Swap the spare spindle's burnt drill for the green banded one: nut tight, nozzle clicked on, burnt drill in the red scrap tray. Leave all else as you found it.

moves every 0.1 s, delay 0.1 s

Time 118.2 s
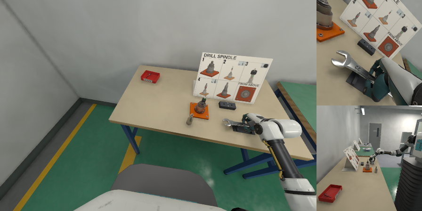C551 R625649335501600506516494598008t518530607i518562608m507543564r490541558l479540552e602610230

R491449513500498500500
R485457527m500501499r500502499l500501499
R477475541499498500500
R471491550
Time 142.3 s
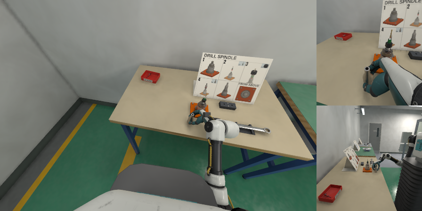C551 R548645343442579518530500595027t515526624i523568625m506568625r491540558l479540553e548634238

R500446500t501513497i500494499m500493498r499501499l500501499
R500440500t501515496m500492498
R499438500t502517495i499493498m500491497r500501499
R500438501r500502499
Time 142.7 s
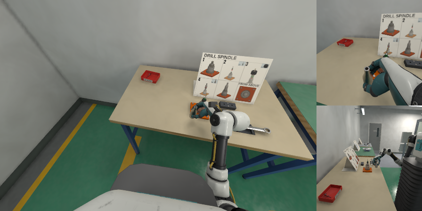C551 R548626343442579519530500595027t515526624i524567625m506568625r490541557l478541551e549633246

R505439507t502517496i499491498m500490497
R512443514
R522456525
R530470534
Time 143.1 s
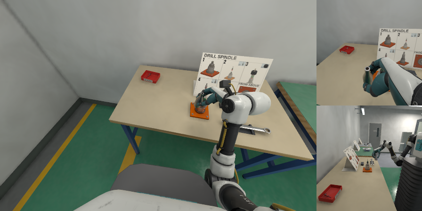C551 R551603346442579518530500595026t515526624i524567625m506568625r490543556l478542551e557627263

R536482541
R536492541
R527509532
R516525520
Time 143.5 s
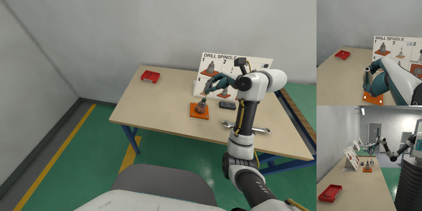C551 R563595360441579517530501595026t515526624i524567625m506568625r490543556l478542551e572616274

R507536508
R501539501
R499537499
R498534499
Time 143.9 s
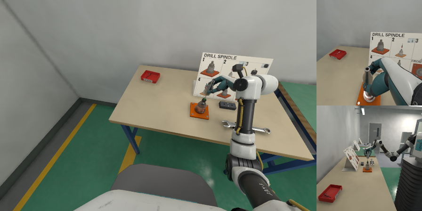C551 R568607366441579518530501595026t515526624i524567625m506568625r490543556l478542551e574617270

R499527500
R499520500
R499515499501500500500
R498513498
